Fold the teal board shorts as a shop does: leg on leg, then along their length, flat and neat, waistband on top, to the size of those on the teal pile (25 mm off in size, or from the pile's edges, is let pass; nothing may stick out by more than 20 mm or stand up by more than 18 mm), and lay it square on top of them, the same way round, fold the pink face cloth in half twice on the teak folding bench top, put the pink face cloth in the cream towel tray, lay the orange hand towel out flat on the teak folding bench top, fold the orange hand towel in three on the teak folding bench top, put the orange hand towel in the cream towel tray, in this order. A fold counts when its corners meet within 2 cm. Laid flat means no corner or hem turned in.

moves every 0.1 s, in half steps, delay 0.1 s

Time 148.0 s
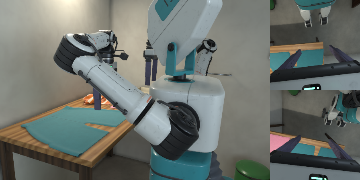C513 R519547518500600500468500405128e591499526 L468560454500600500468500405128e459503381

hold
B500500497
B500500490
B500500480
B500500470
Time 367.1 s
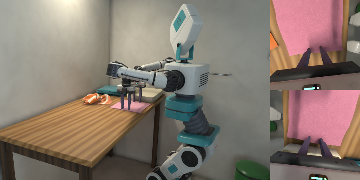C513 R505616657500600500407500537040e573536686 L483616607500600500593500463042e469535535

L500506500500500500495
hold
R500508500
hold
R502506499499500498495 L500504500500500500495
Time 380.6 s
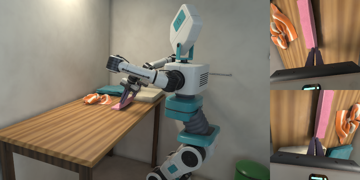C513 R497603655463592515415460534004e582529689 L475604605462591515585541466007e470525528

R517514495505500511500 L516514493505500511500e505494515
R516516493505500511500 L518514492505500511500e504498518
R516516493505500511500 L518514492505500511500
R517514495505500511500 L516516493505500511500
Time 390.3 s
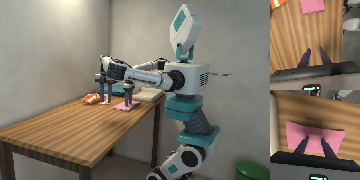C513 R487615630499600500462500407058e552536667 L453589560500600501593500463041e476529488

hold
R500506500
R500506500500500500496
hold
R500508500
hold
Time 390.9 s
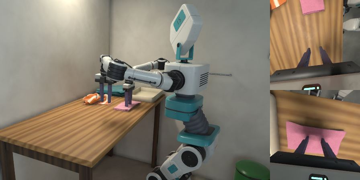C513 R487615630499600500462500407055e552537667 L453589560500600501593500463041e476529488

R500506500499500498495
R500508500
R500508500500500500495
hold
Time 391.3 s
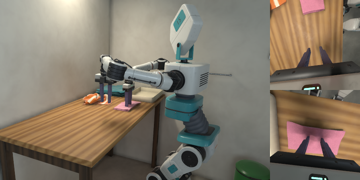C513 R487615630500600500462500407046e551537667 L453589560500600501593500463041e476529488

R500506500500500500495
hold
R500506500500500500495
hold
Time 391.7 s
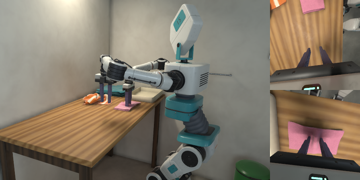C513 R487615630499600500462500407041e551537667 L453589560500600501593500463041e476529488

R502508499500500500495
hold
R501506502499500498495
hold
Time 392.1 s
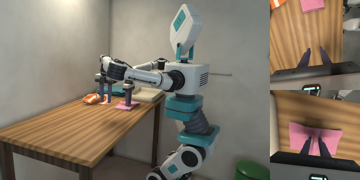C513 R487615629499600500462500407033e551537667 L453589560500600501593500463041e476529488

R500508500500500500495
hold
R501508502500500500494
R501506502
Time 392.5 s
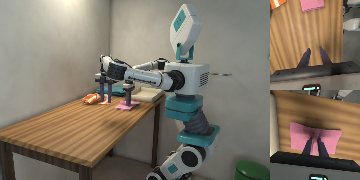C513 R487615630499600500462500407019e551537667 L453589560500600501593500463041e476529488

R503506501499500498495
hold
R500508500502500499492
R500508500502500499492
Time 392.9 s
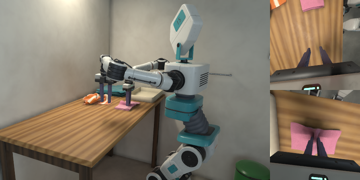C513 R487615629499600500462500407013e551537667 L453589560500600501593500463041e476529488

R501506502500500500493
R501506502500500500493
R501508502500500500493
hold
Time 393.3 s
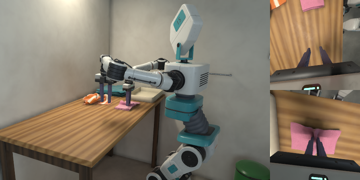C513 R487615629499600500462500407013e551537667 L453589560500600501593500463041e476529488

R501506502499500498494
R501506502499500498494
R501506502500500500494
hold
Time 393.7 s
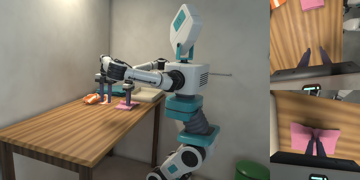C513 R487615629500600500462500407012e551537667 L453589560500600501593500463041e476529488

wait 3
R501502502
R503496503
R504488505501500497500
R502478505
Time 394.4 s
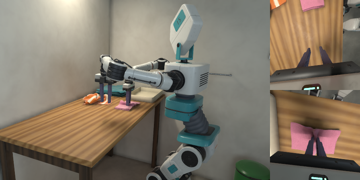C513 R487615630499600500462500407012e552536667 L453589560500600501593500463041e476529488

R503468507
R505462511
R506458515
R505458517
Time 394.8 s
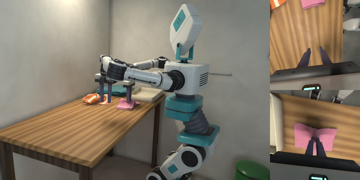C513 R488610631500600500462500407011e553533668 L453589560500600501593500463041e476529488

R507460521
R510462522
R511464526
R509468526
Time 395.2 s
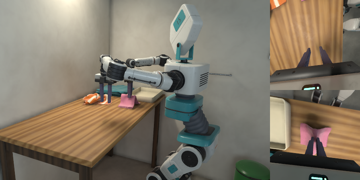C513 R490600635500600500462500407011e556529671 L453589560500600501593500463041e476529488

R510472528
R511474530
R514476533
R514478533
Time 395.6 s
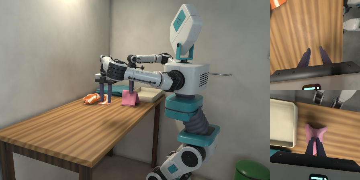C513 R492593641500600500462500407011e560526674 L453589560500600501593500463041e476529488

R513478536
R513482536
R514486531
R511490526
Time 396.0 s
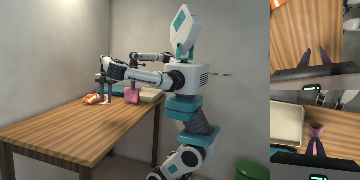C513 R495588650500600500462500407011e565525678 L453589560500600501593500463041e476529488

R508494518
R504498514
hold
R501500502
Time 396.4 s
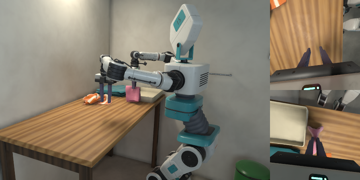C513 R497586654500600500462500407011e567524680 L453589560500600501593500463041e476529488

hold
hold
hold
hold
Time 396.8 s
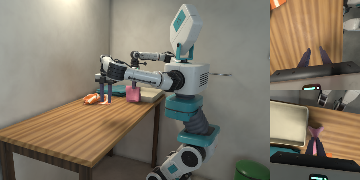C513 R497586654500600500462500407011e568524680 L453589560500600501593500463041e476529488

hold
hold
hold
hold
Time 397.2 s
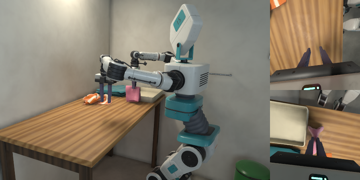C513 R497586654500600500462500407011e568524680 L453589560500600501593500463041e476529488

hold
hold
R500498500500502500500
R497498499500506500500
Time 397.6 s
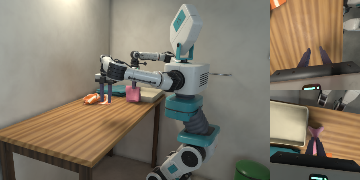C513 R497586654500600500462500407011e568524680 L453589560500600501593500463041e476529488

R492498497501510502500
R491498495500514504500
R489496496501520506500
R488496497501524506500e501490497
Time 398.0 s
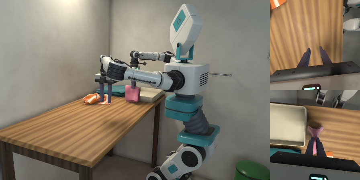C513 R496586654499600500456500410011e567524679 L453589560500600501593500463041e476529488

R485498496499526507500e498492496
R484496494499528507500e498494496
R487496495499528507500e498492496
R487496495501526506500
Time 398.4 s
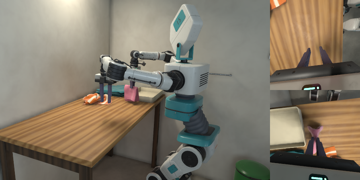C513 R493586653495600501441498419011e567523679 L453589560500600501593500463041e476529488

R487498495501526506495
R487498495499526507495
R489498496499526507495
R489498496499528507500
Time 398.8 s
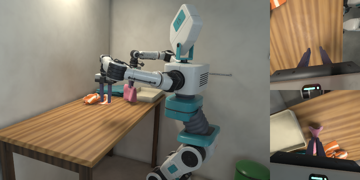C513 R490585652490599503424494435010e567521678 L453589560500600501593500463041e476529488

R487498495501528506500
R487500495501526506500
R489500496500526509500
R489500496498526510500
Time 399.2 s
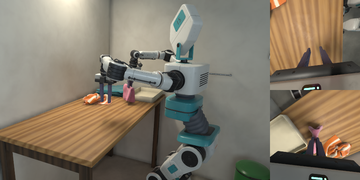C513 R488584651486599505414490451010e566520677 L453589560500600501593500463041e476529488

R489498496497524512500
R489500494495522513500
R489500496496524515500
R488500497496524515500
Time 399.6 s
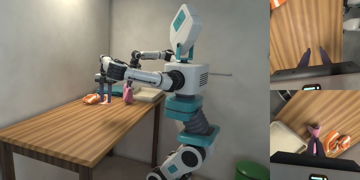C513 R485584650478597506406481470009e568520678 L453589560500600501593500463041e476529488

R488500497496522515500
R489500496496522515500
R489500496496524515500
R489500496496524515500
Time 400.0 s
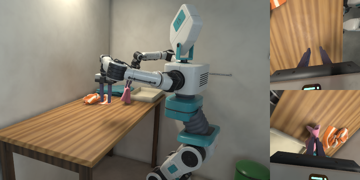C513 R482585649468594508406469488009e570520679 L453589560500600501593500463041e476529488

R489502496496524515500
R490502498496524515500
R490502498496522515500
R490502498496522515500e501492497
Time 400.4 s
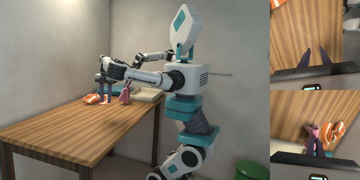C513 R480585648460591512409459507009e571519680 L453589560500600501593500463041e476529488

R490504498496524515500
R492502497495522513500
R495502498496518511500
R496502500498514510500
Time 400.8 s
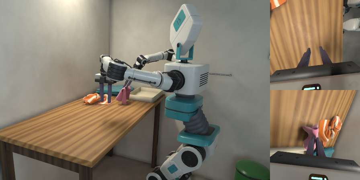C513 R478586648453587516416450521008e571518680 L453589560500600501593500463041e476529488

R497502499499510507500
R497502499500508504500
R498500501
hold
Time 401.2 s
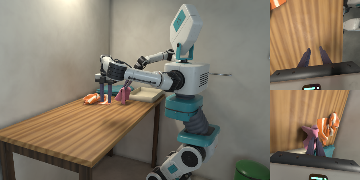C513 R477586647449584520422446531008e570519679 L453589560500600501593500463041e476529488

hold
hold
R500500500
hold
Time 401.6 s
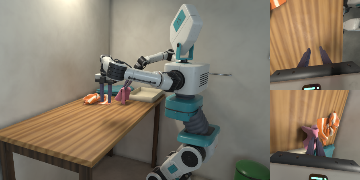C513 R477586647450584520422446531008e570519679 L453589560500600501593500463041e476529488

hold
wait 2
R502502499
R502506499500500504500
R504510498501502506500
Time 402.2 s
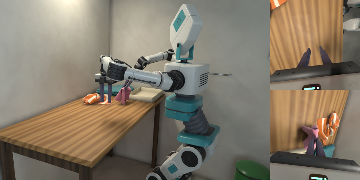C513 R477586647449584520422445531008e570519679 L453589560500600501593500463041e476529488

R505512498503502507500
R507516497504500509500
R509518496505500511500
R514516496504500509500
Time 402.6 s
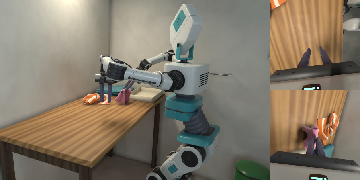C513 R479590647444580522426440530008e571520681 L453589560500600501593500463041e476529488

R517514495503500507500
R518512492501500506500
R520510491501500506500
R523510492502500505500
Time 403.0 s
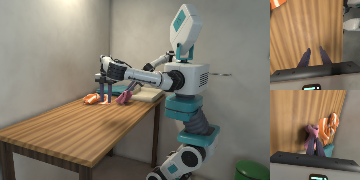C513 R483593645440576524429435529008e573522682 L453589560500600501593500463041e476529488

R525510491e504494500
R524510490502500504500e502496499
R522510490502500504500
R523512492502502504500
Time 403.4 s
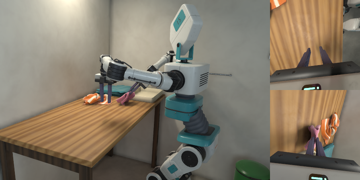C513 R488595643437574525431433528008e574522683 L453589560500600501593500463041e476529488

R520514491502500504500
R520516491
R520516491501500502500
R518516492
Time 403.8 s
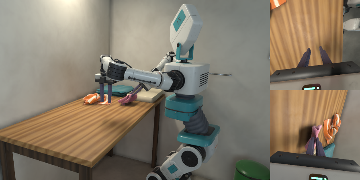C513 R493598641436573525433431527008e574524684 L453589560500600501593500463041e476529488

R518516492501500502500
R521518493
R519518494502500504500
R516516493
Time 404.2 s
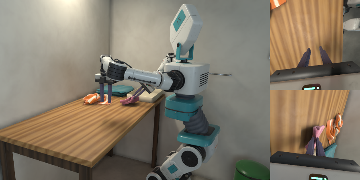C513 R497602640435572526434430527008e573526684 L453589560500600501593500463041e476529488

R518518490
R518518492
R519518494
R518520492
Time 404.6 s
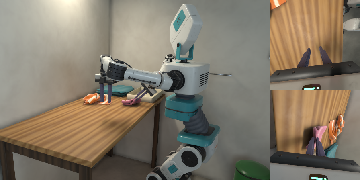C513 R501605638434571526434429527008e572529684 L453589560500600501593500463041e476529488

R518520492
R516518493e491508495
R517518495
R514516496
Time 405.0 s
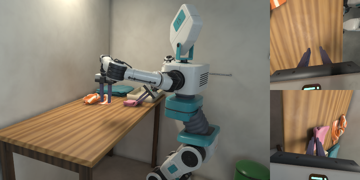C513 R505610636434571526435429527008e571532684 L453589560500600501593500463041e476529488

R511514495
R507510497
R505506498
hold
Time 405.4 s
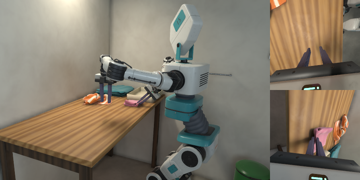C513 R507613635434571526435429527008e570534684 L453589560500600501593500463041e476529488

hold
hold
R500500500500502500500
R500500500500504500500
R500500500500506500500
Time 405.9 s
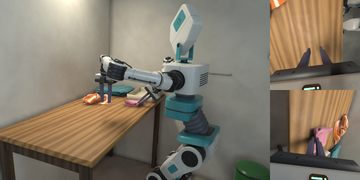C513 R508613635434571527435429527008e569535684 L453589560500600501593500463041e476529488

R500500500500510500500
R500500500500512500500
R502500499500514500500
R502500499500516500500
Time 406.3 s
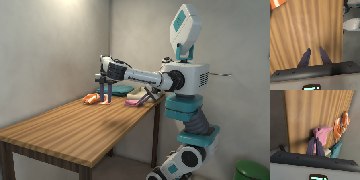C513 R508613635437571532437429532008e566536682 L453589560500600501593500463041e476529488

R500498500500516500500
R500498500500516500500
R502500499500516500500
R500500500500514500500
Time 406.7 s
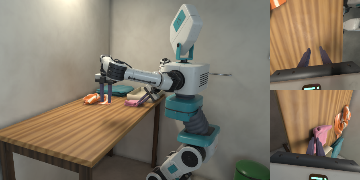C513 R508612635441571539441429539008e561537678 L453589560500600501593500463041e476529488

R501500502500510500500
R502500499500508500500
R500500500
hold
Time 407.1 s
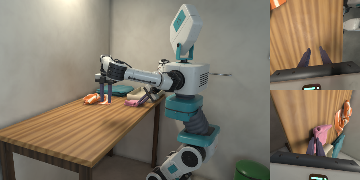C513 R508612635444571543444429543008e558539675 L453589560500600501593500463041e476529488

hold
R497496503500500500510
R495492504500500500520
R493492505
R493494505
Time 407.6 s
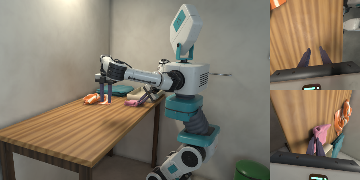C513 R507612635444571543444429543011e559538675 L453589560500600501593500463041e476529488

hold
R500498500
R508496494
R518492486
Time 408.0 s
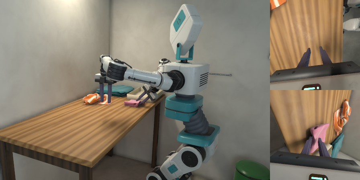C513 R507611636444571544444429543028e559538676 L453589560500600501593500463041e476529488

R521488482e491492489
R521482484e492486491 Le501494502
R516474487e495482493
R510468493499500498500e502468495
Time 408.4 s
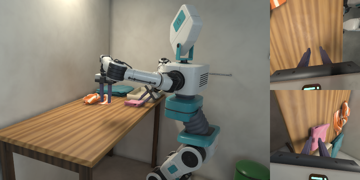C513 R511608633444571543444429543028e558536674 L453589560500600501593500463041e476528488

R504474500495496493500e521464513
R501480506493490490500
R501484508490486487500
R501484508490486487500
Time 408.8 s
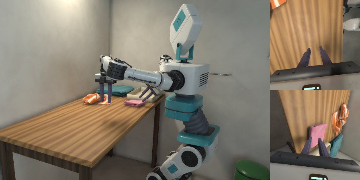C513 R512602633446574539440433543028e562529677 L453589560500600501593500463041e476528488

R498484512492486486500
R497488514491486484500
R498488516491488484500
R498486516492488486500
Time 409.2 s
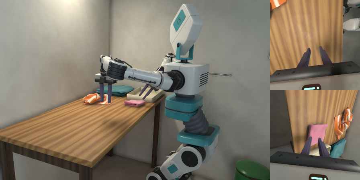C513 R512599635451583528428444540028e573527684 L453589560500600501593500463041e476528488

R500492509494492492500
hold
hold
L500500504500496500500
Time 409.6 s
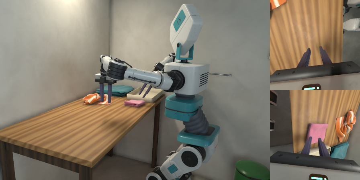C513 R512597637455587521422450538028e579526687 L453589560500600501593500463041e476528488

L500500509499494498500
L502502514501488497500
L502502521502482495497
L502502530502478495500
